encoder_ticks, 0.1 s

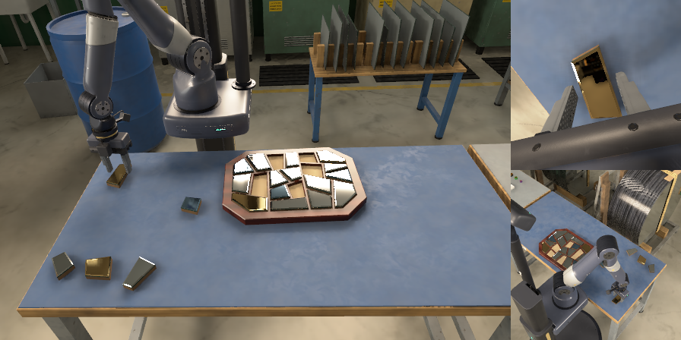R joints 41 43 113 0 24 -35, 312 -220 29, 0 0 -100, 11 99 0, 52. Torso joints 530. Base. Camera 1194 263 722, -78 -5 -63, -3 100 -5
2515,2537,3336,2046,2319,1655,52,530,0,0,2048

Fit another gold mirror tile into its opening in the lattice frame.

2515,2548,3335,2046,2308,1655,52,530,0,0,2048
